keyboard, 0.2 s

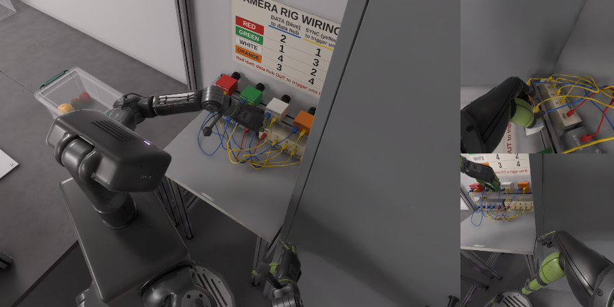R 101 950 312, -44 78 44, 71 0 70, 96, tips 15 -12 123, 21 106 124, 4 106 125, -13 107 122, -28 104 102. L 86 893 763, 36 78 51, -82 0 58, 8, tips 15 -30 124, 15 -63 126, 6 -44 74, -10 -41 66, -22 -39 59. Base. Camera 1085, -1 81 58, 100 1 0

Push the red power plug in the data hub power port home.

L> a34 f19 w3
